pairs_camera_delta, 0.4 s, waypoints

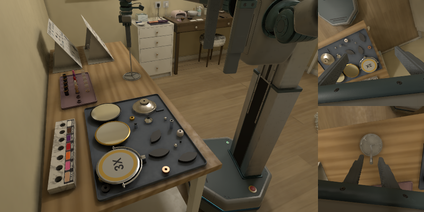R -178 -371 1197, 0 81 58, 11 58 -81, 40. L 132 -116 447, 0 81 58, 11 58 -81, 128. Base. Camera 614, 0 -81 -58

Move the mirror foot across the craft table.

R: position x=+0 y=+18 z=+13 | L: position x=+0 y=+0 z=+0 rotation rx=+0.0 ry=-0.1 rz=+0.0 | base forward=+0 left=+0 turn_left=+0.0
